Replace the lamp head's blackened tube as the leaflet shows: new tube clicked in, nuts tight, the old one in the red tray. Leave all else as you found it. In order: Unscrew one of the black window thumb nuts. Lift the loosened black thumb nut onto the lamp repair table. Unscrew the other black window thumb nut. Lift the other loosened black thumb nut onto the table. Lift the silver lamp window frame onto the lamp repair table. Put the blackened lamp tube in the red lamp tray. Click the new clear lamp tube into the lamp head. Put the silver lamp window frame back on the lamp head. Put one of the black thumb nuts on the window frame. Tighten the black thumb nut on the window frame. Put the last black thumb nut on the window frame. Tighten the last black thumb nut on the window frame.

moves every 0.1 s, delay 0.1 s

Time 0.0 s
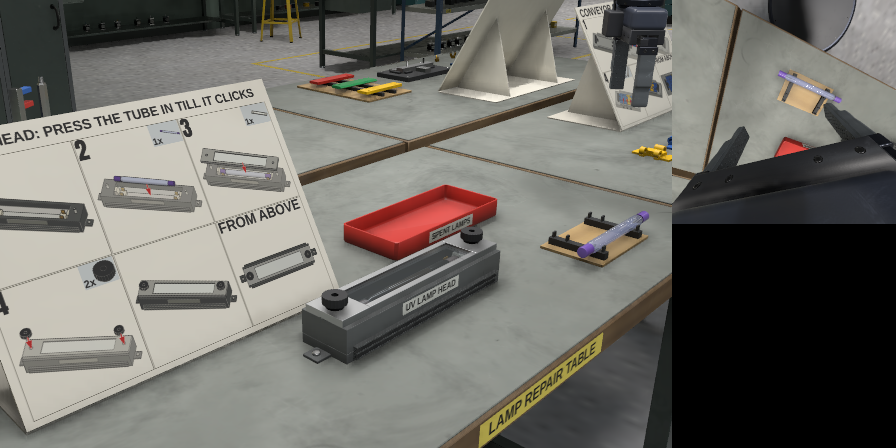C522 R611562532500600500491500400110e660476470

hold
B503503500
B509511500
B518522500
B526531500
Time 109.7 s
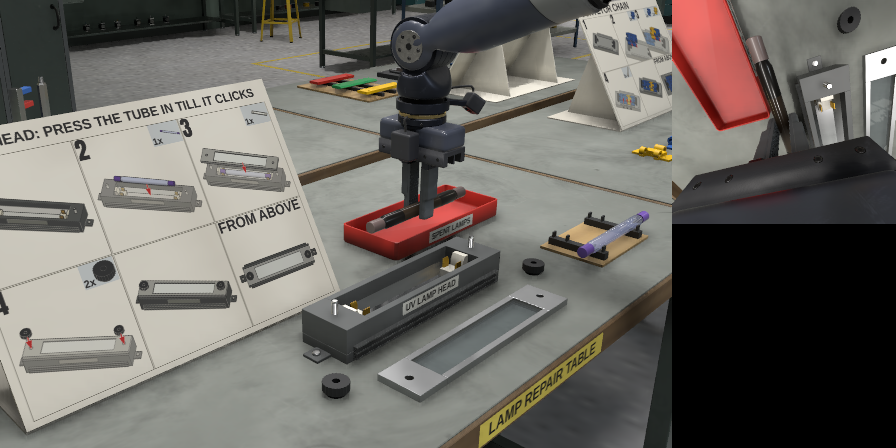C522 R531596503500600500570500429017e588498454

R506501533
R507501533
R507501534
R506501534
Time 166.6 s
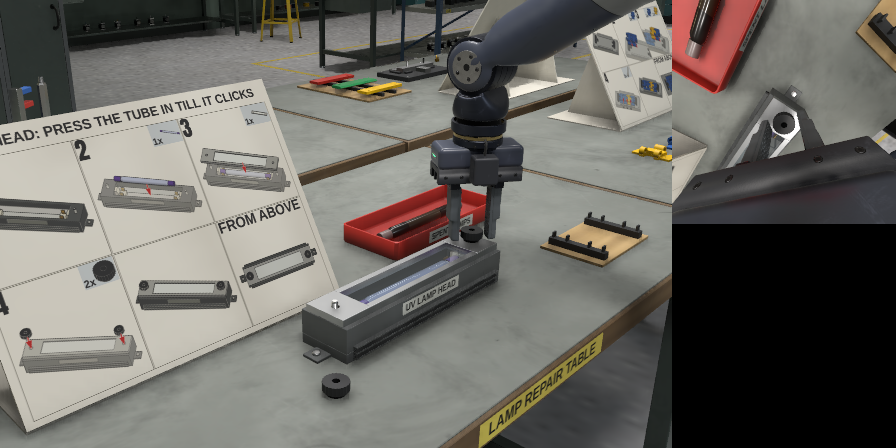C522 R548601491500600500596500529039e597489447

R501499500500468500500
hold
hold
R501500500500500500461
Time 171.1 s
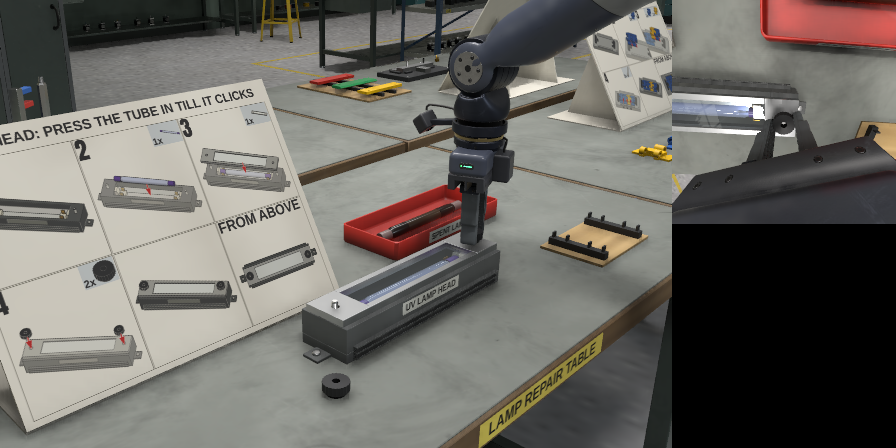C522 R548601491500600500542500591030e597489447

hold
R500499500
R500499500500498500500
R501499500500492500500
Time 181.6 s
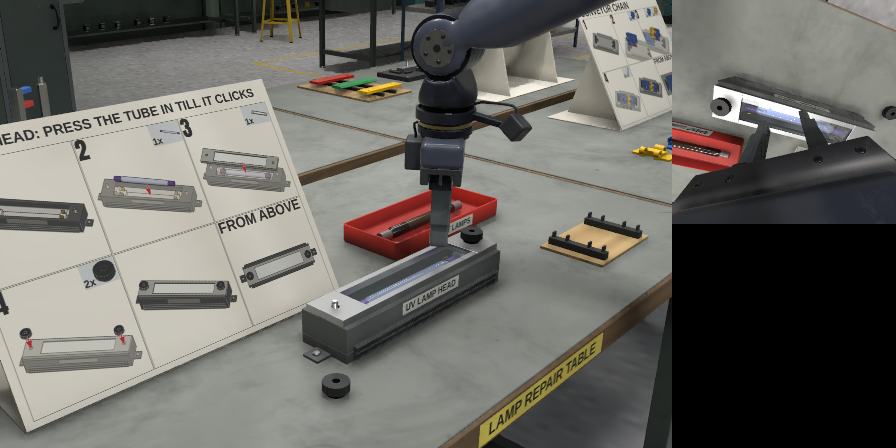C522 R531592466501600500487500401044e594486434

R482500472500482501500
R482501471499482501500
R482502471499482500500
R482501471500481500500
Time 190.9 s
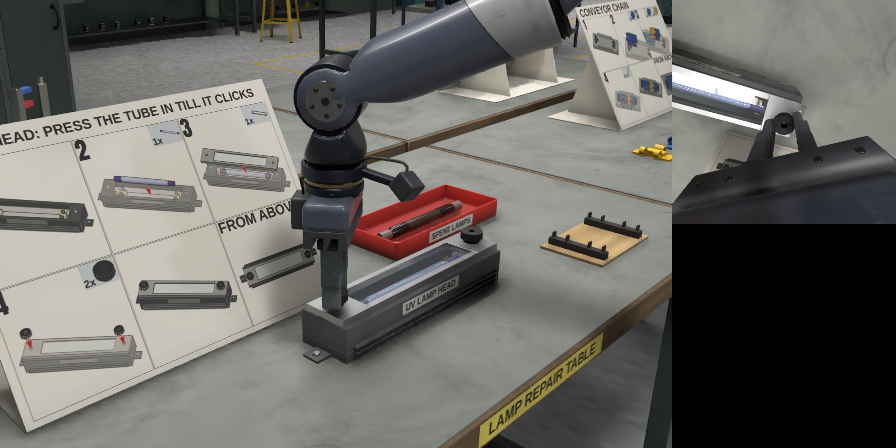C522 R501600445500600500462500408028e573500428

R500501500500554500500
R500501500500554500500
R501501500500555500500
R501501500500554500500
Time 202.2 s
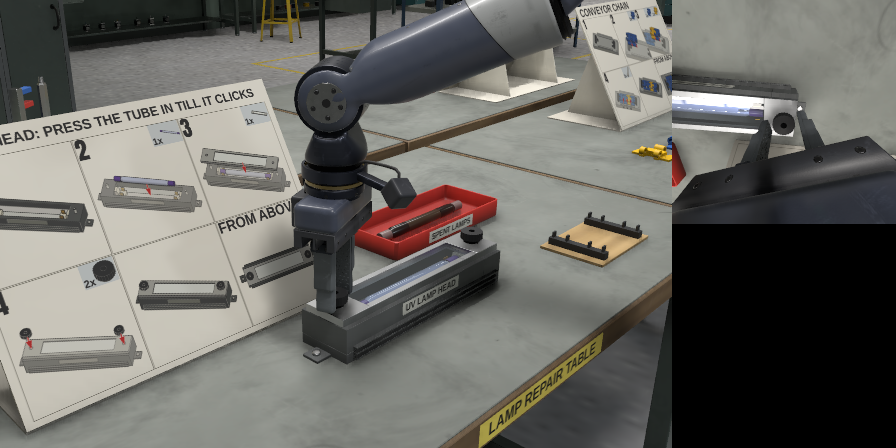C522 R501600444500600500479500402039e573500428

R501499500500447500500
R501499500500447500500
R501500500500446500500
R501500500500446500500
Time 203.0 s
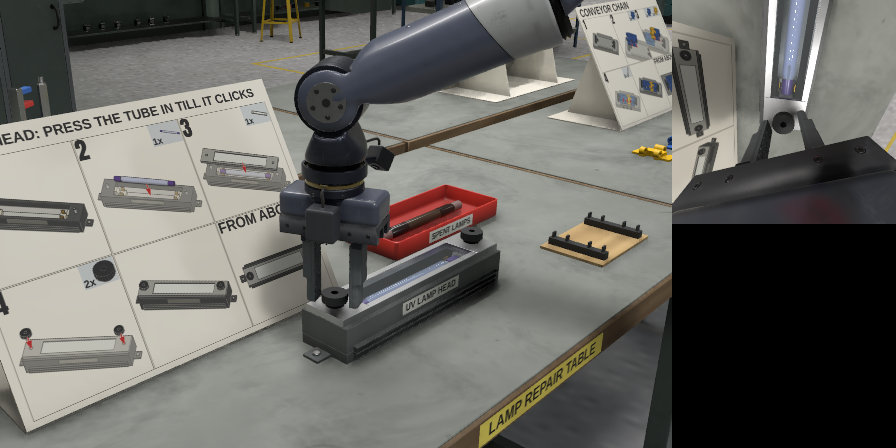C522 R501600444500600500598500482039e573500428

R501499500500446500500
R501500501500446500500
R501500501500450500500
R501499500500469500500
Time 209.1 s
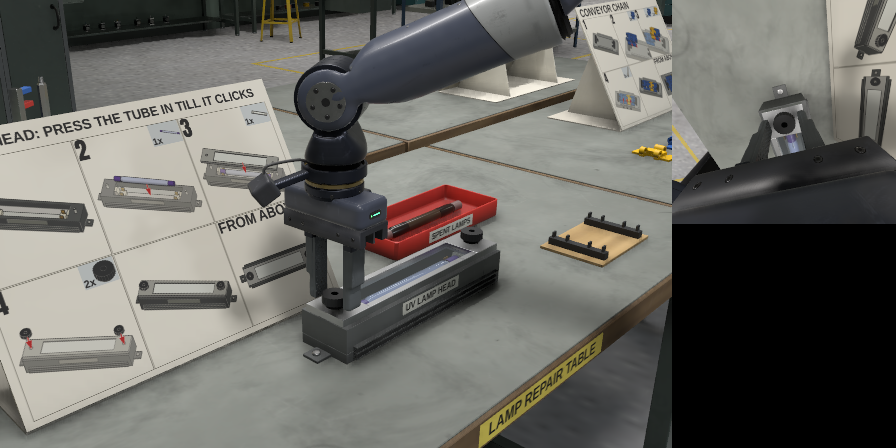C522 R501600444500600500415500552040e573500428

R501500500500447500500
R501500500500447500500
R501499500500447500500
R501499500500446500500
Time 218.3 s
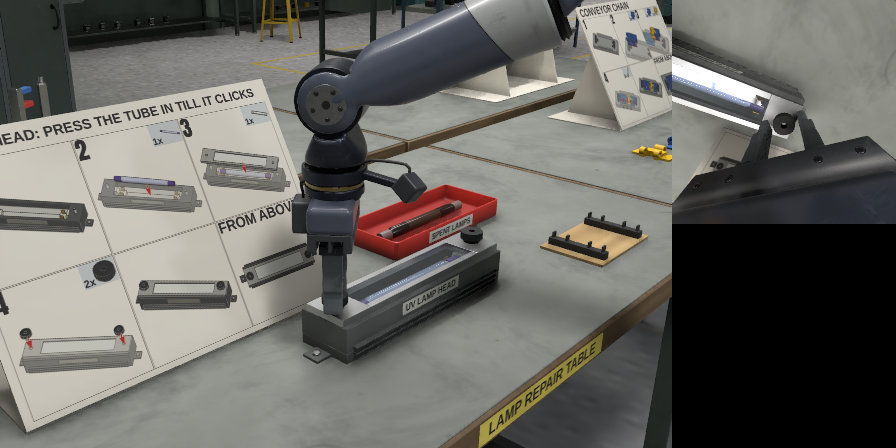C522 R501601444500600500509500400039e572500428

R501500500500447500500
R501500500500446500500
R501499500500446500500
R501499500500447500500
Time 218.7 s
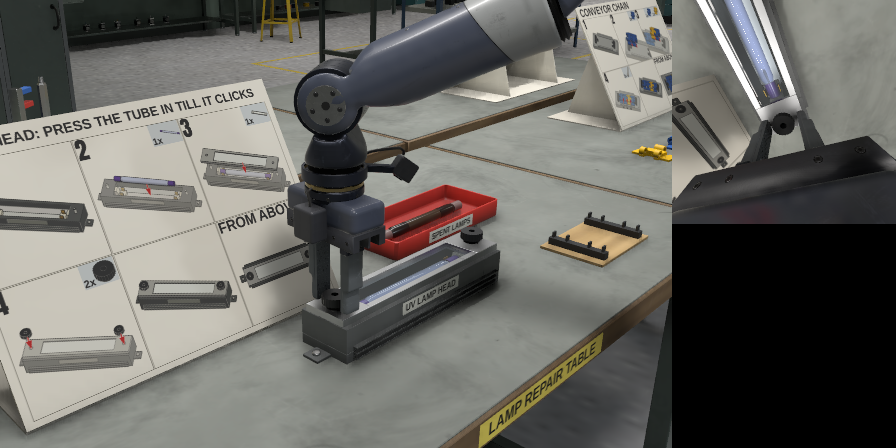C522 R501601444500600500578500437039e572500428

R501499501500447500500
R501499501500447500500
R501499500500446500500
R501499500500446500500
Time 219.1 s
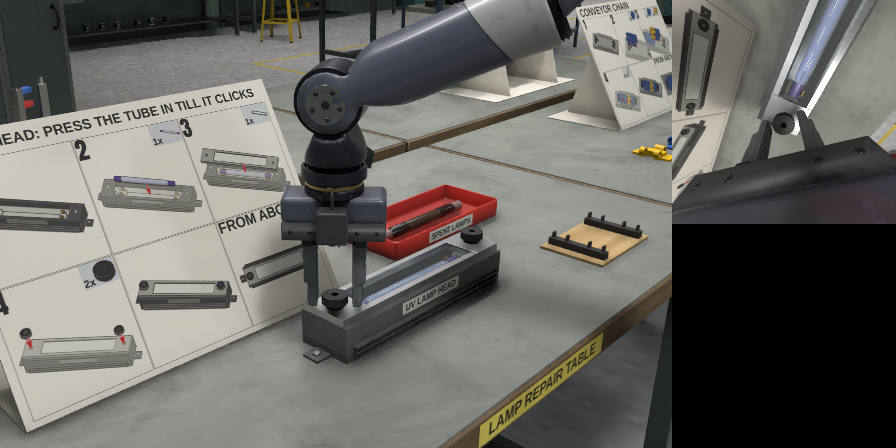C522 R501601444500600500599499512039e572500428

R501499500499447500500
R501499500499458500500
R501500500500480501500
R501500500500495501500
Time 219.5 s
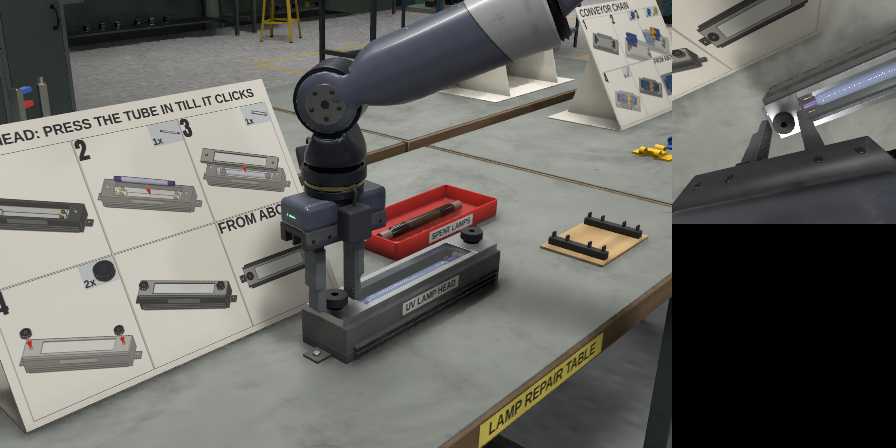C522 R501601444500600500577500564039e572500428

hold
R501499501500500500461
hold
R501499500
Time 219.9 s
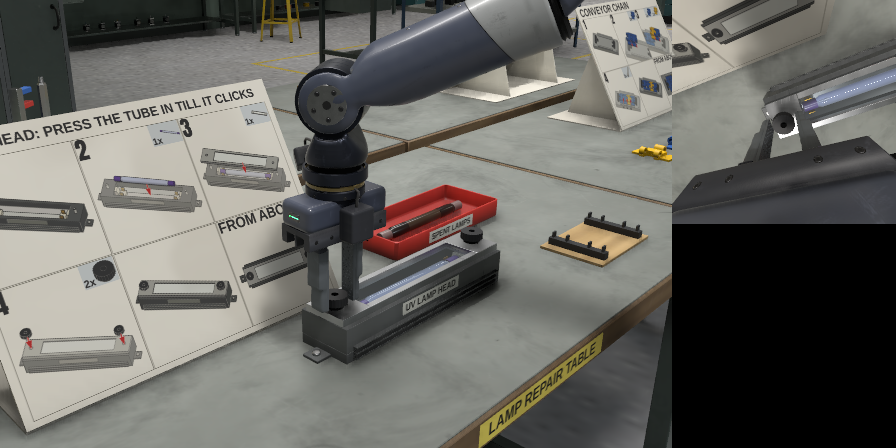C522 R501601444500600500576500565029e572500428

hold
hold
hold
R501500500500508500500
R501500500500519500500
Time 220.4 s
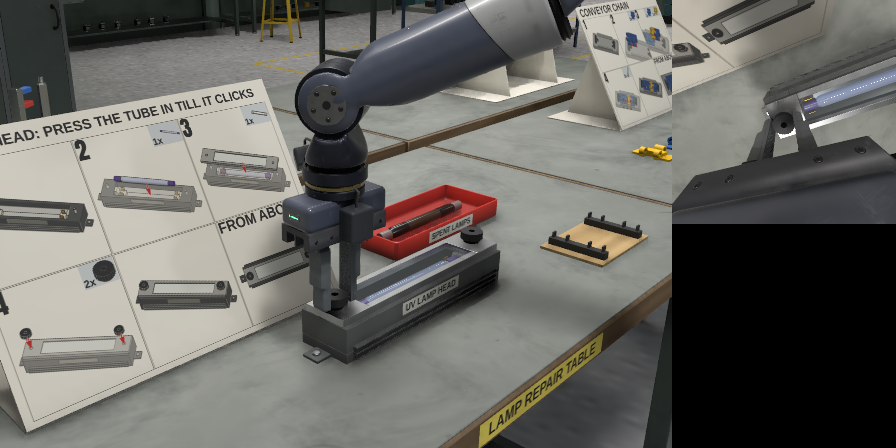C522 R501601444500600500579500561028e572500428

R501500501500534500500
R501500501500548500500
R501500501500554500500
R501500500500554500500
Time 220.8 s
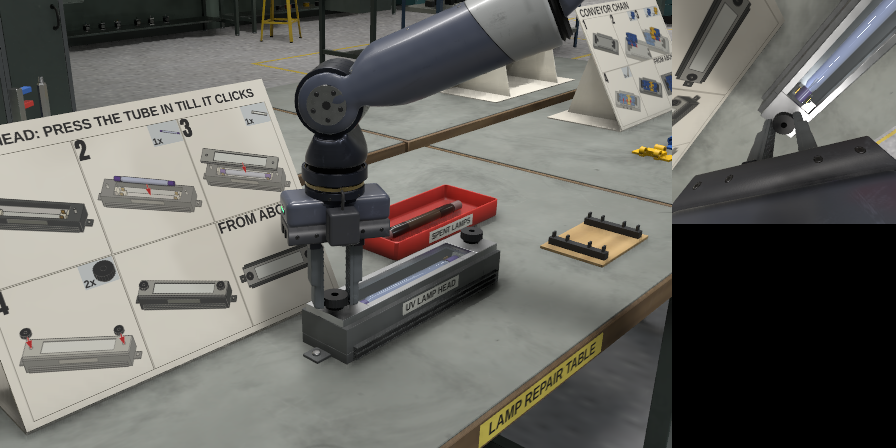C522 R501601444500600500600500502028e572500428

R502500500500555500500
R502500500500555500500
R502500500500556500500
R502499500500555500500
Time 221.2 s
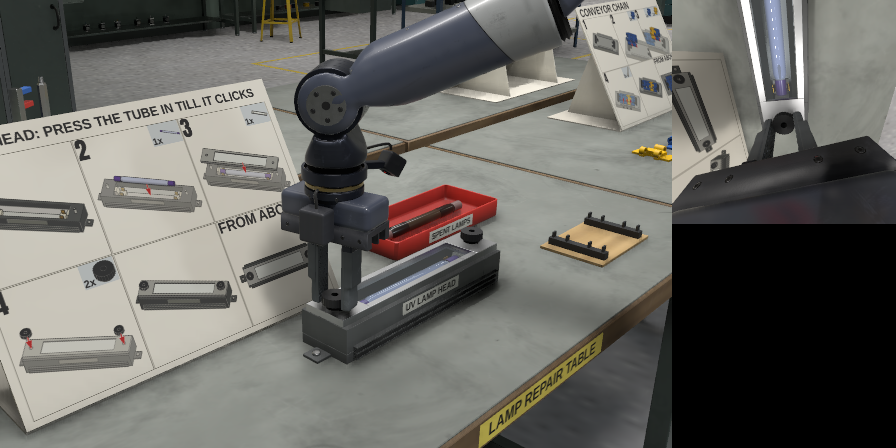C522 R501601444500600500569500428028e572500428

R502499500500555500500
R502499500500556500500
R502499500500556500500
R502499500500555500500
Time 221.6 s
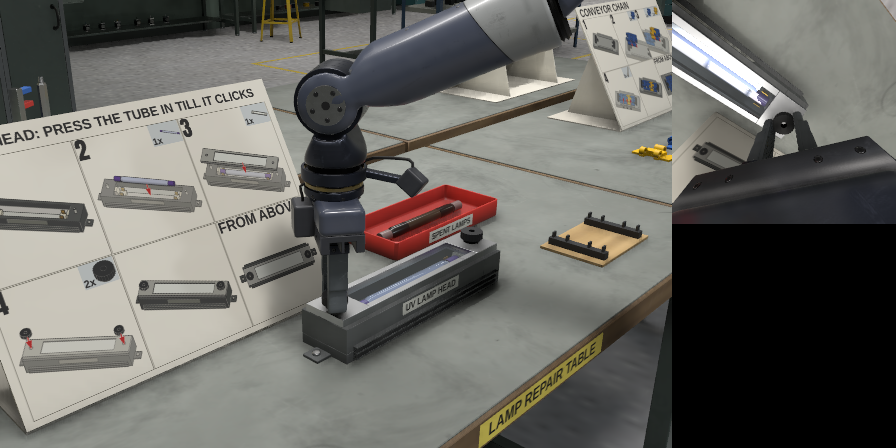C522 R501601445500600500494500400028e572500428

R502499499500554500500
R502499499500555500500
R502499499500556500500
R502499500500554500500
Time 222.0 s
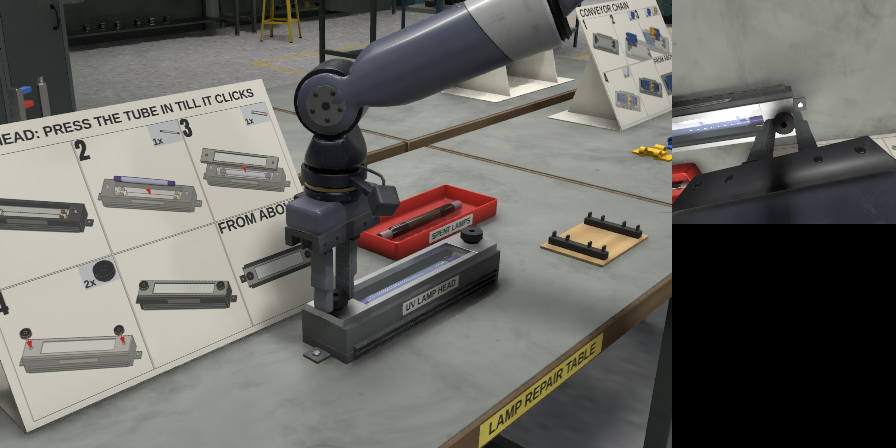C522 R501601445500600500423500436028e572500428

R502499499500544500500
R502499499500533500500
R502499499500527500500
R501499499500527500500
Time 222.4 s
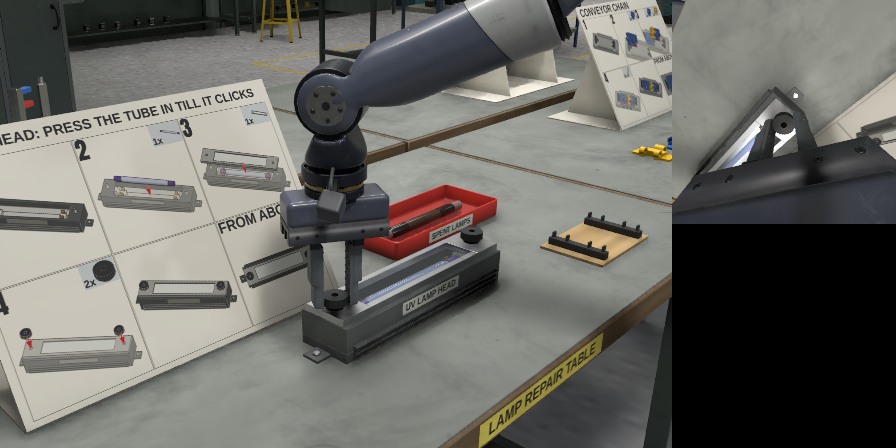C522 R501601445500600500401500486028e572500428

R501499499500527500500
R501499499500526500500
R501499499500527500500
R501499499500525500500
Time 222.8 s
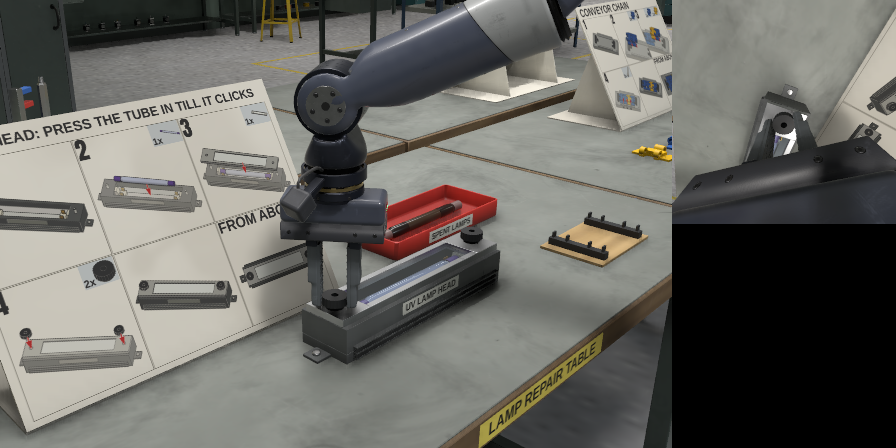C522 R501601445500600500403500525028e572500428

R501499499500516500500
R501499499500507500500
hold
hold
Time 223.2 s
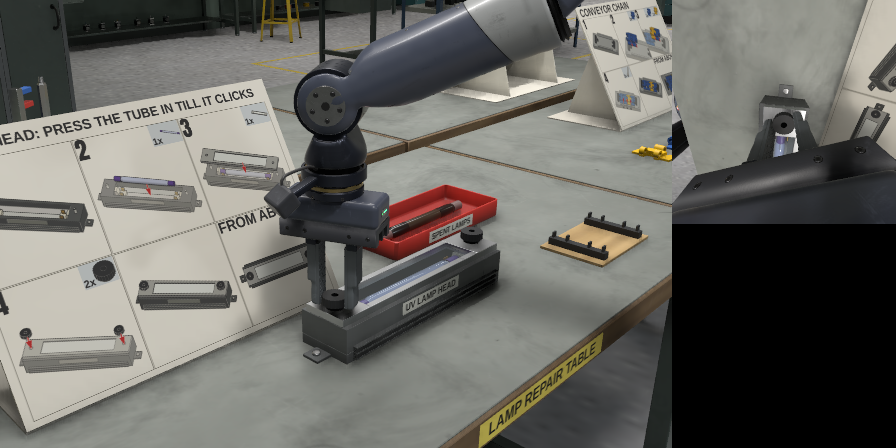C522 R501601445500600500408500538028e572500428

R501499499499508500500
R501499500499515500500
R501499500500518500500
R501499500500519500500
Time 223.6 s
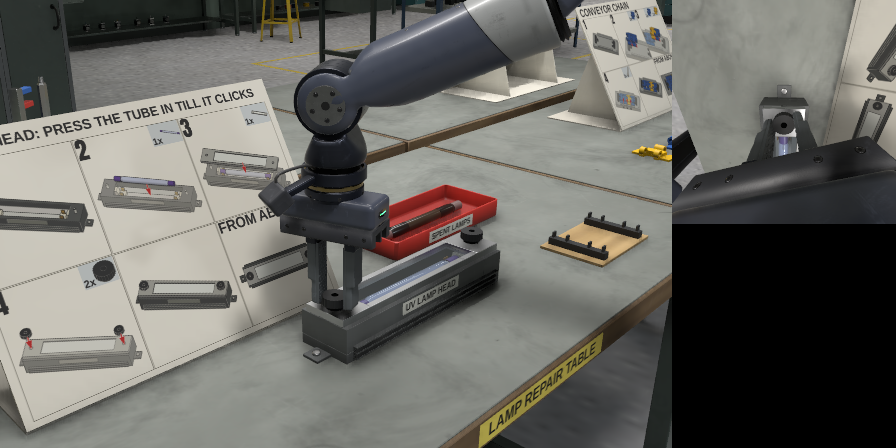C522 R501601444500600500415500552029e572500428

R501499500500520500500
R501499500500518500500
R501499500500511500500
hold
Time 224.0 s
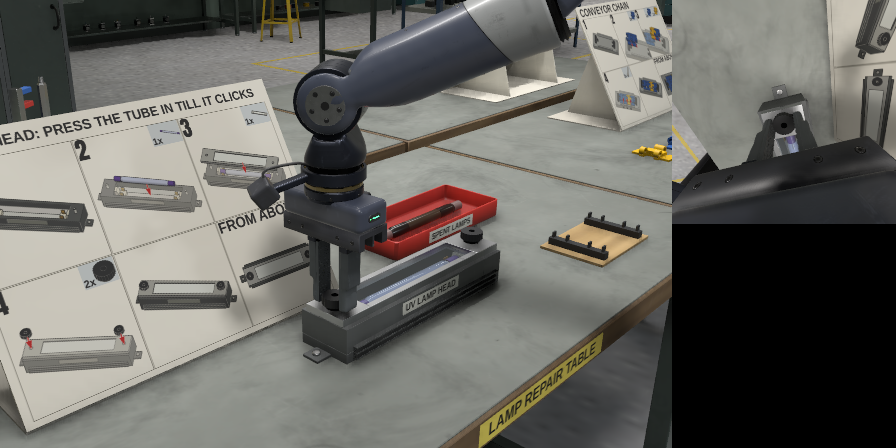C522 R501601444500600500429500570028e572500428

hold
hold
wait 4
R501499500500507500500
R502499500500514500500
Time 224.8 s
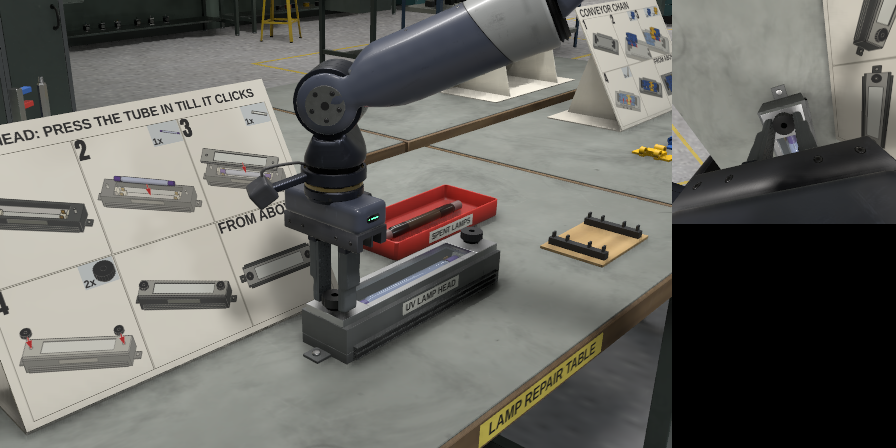C522 R501601444500600500432500573028e572500428

R502499500500517500500
R502499500500518500500
R501499500500519500500
R501499500500518500500
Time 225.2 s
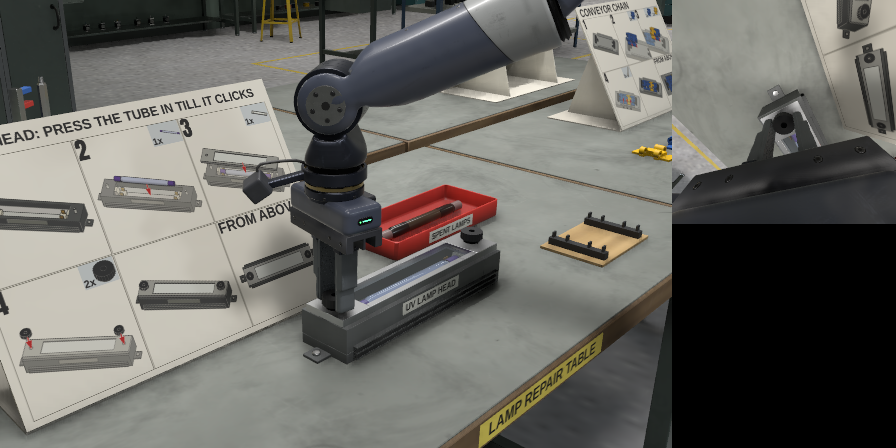C522 R501601444500600500451500587029e572500428

R501499500500512500500
hold
hold
hold
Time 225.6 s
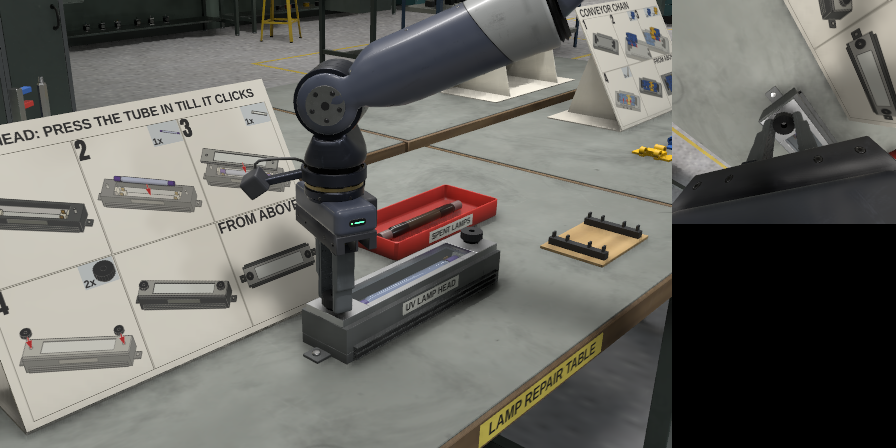C522 R501601444500600500460500591029e572500428

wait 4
R501499500500501500517
hold
hold
hold
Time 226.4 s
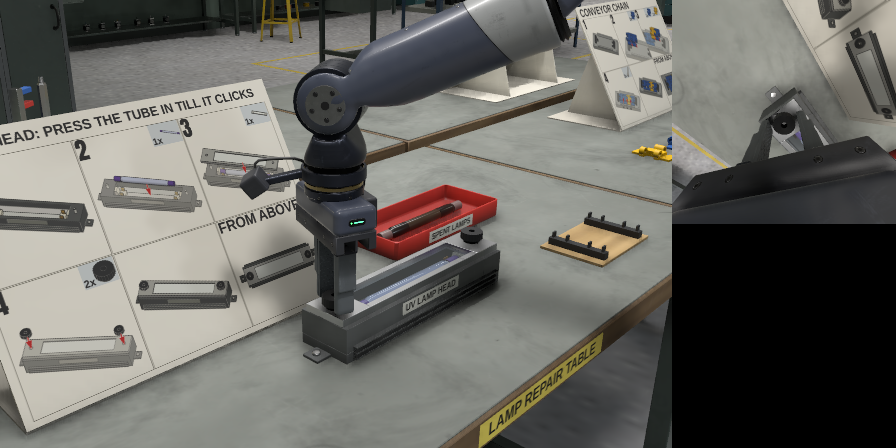C522 R501601444501600500460500592046e572500428

hold
hold
R501492500
R501485500500500501540
R500479500500500501540
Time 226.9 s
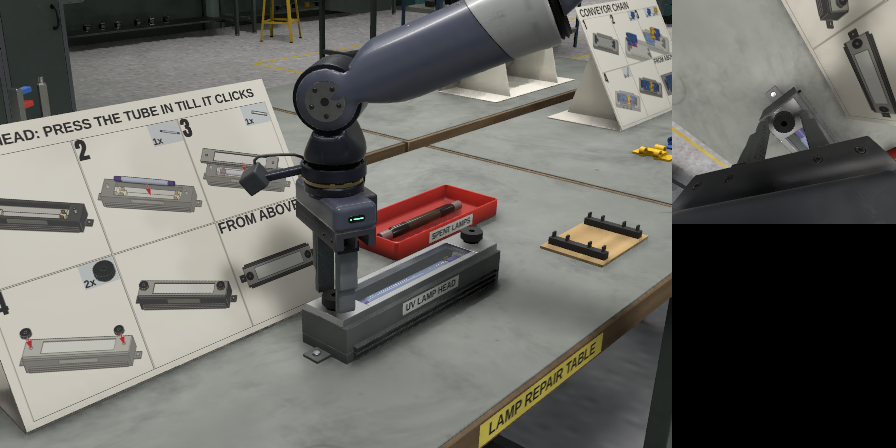C522 R501598444500600500460500592048e573499428

R501476500500500500540
R505472499500500500540
R511470497500500500540
R520471494500500500535
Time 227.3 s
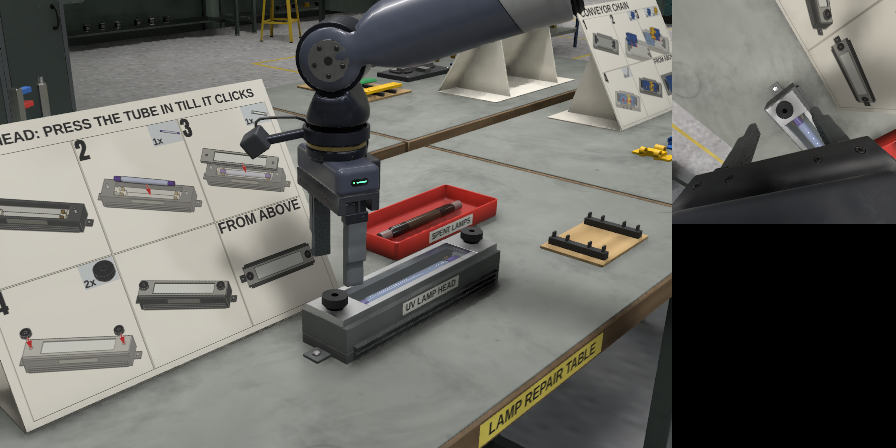C522 R503587444500600500461500592084e579494426

R526475491
R530478489
R531480489
R529482490
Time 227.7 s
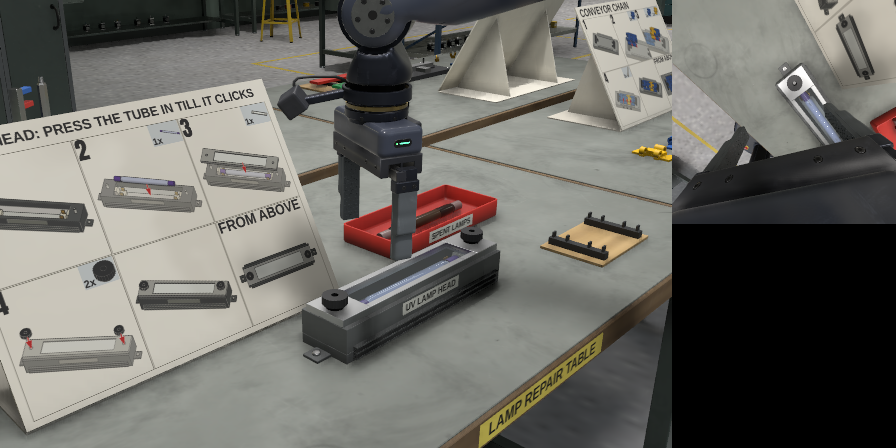C522 R514577439499600500461500592110e591486423

R526484491
R523485492
R520486493
R518488494
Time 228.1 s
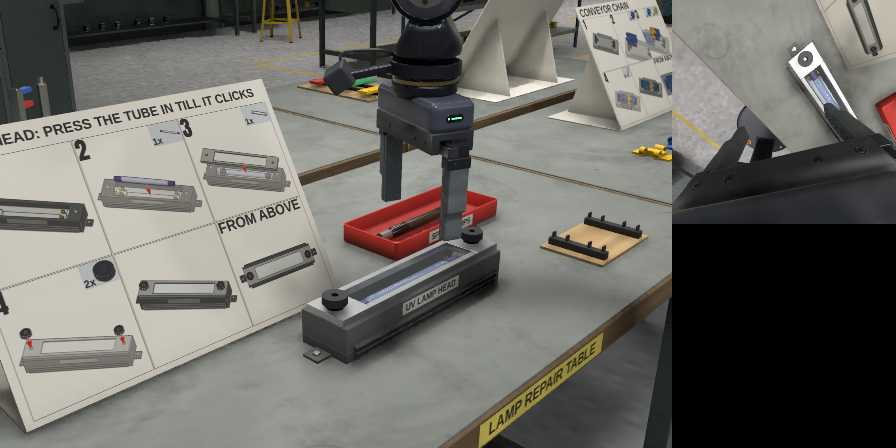C522 R524571435500600500460500592110e602480420

R516489495
R514490496
R512492496
R510494497
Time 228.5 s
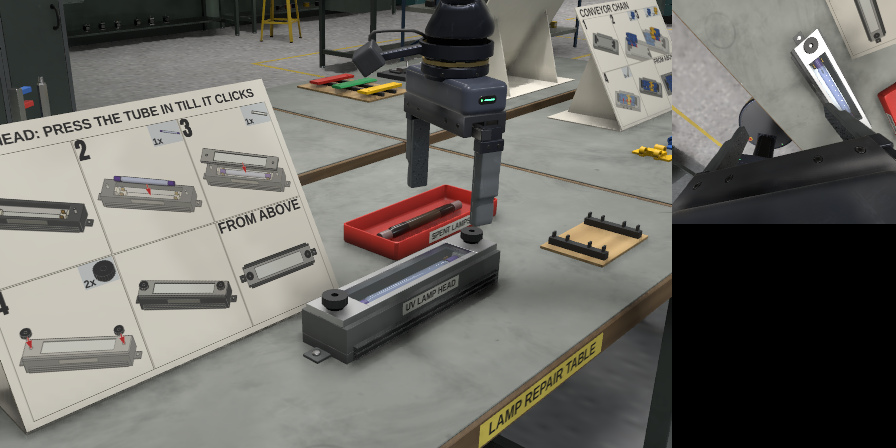C522 R530567433500600500461500592110e608478419

R507496498
hold
hold
R501500500
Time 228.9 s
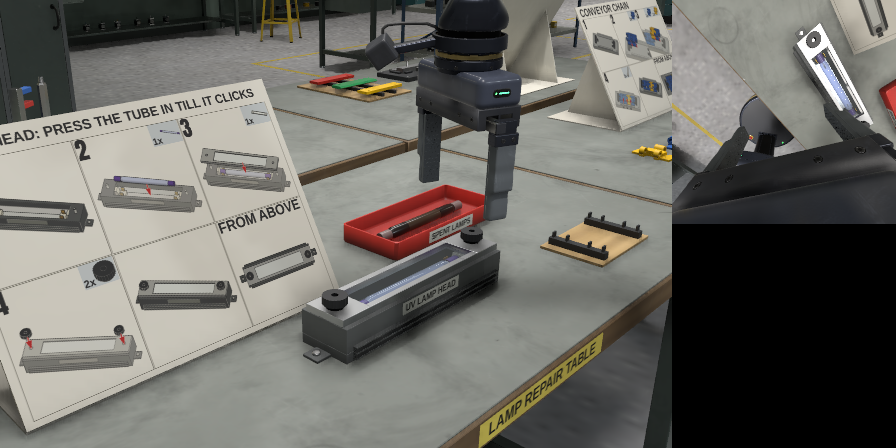C522 R532566432500600500461500592110e610477418

hold
hold
hold
hold
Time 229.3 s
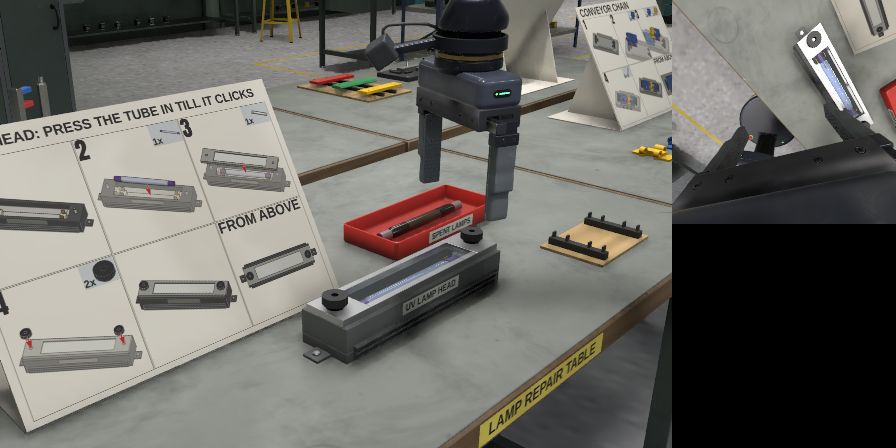C522 R532566432500600500461500592110e610477418

hold
hold
hold
hold
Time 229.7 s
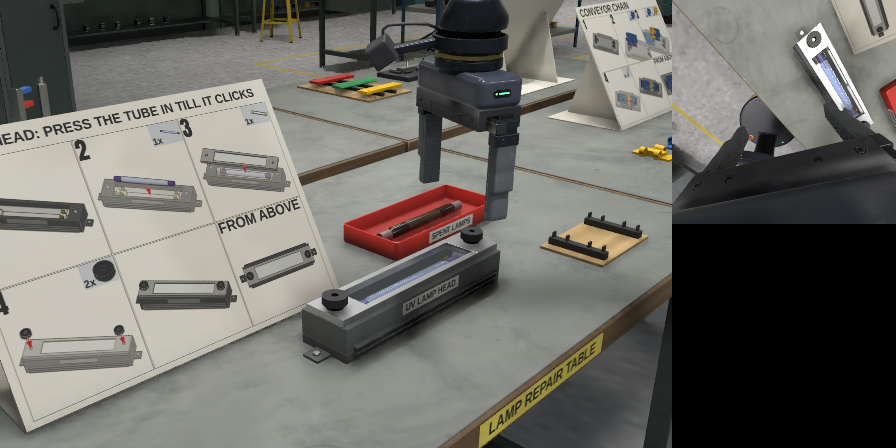C522 R532566432500600500461500592110e610477418

done
